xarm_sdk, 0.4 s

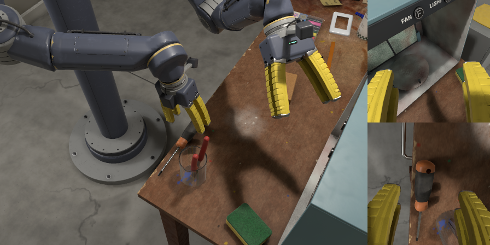R 564 280 70, 12 18 -98, 72 66 21, 77. L 742 482 281, 85 7 -53, 9 -100 1, 89. Camera 1083 165 819, -57 11 -82, 25 97 -4
right.set_servo_cartesian([564.0, 280.0, 69.7, 168.0, -2.7, 133.3])
right.set_gripper_position(592)
left.set_servo_cartesian([742.0, 481.6, 280.6, 179.2, -58.0, 5.9])
left.set_gripper_position(686)

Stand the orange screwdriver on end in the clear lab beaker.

right.set_servo_cartesian([564.2, 283.5, 21.8, 167.8, -2.6, 132.8])
right.set_gripper_position(440)
left.set_servo_cartesian([742.1, 481.4, 280.6, 179.2, -58.0, 5.9])
left.set_gripper_position(681)
